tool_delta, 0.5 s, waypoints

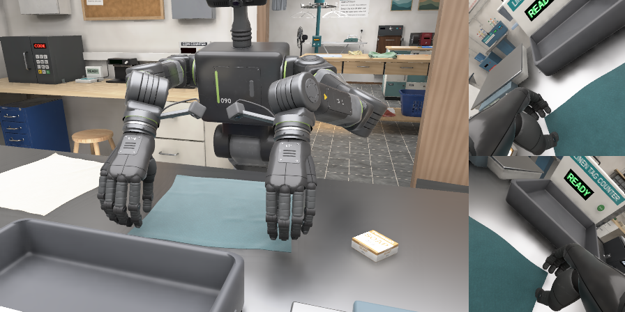R -168 308 583, 0 100 0, -18 0 -98, 37, tips 15 21 124, 21 73 125, 4 73 125, -12 73 122, -27 75 109. L 70 308 539, 0 100 0, 18 0 98, 36, tips 15 -21 124, 21 -72 125, 4 -72 125, -12 -73 122, -28 -75 109. Camera 340, 0 33 94, 100 1 0

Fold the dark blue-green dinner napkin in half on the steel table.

R499497515500500500501t500500500m500500500r500500500l500500500 L498499518500501500501t500500500i500500500m500500500r500500500l500500500
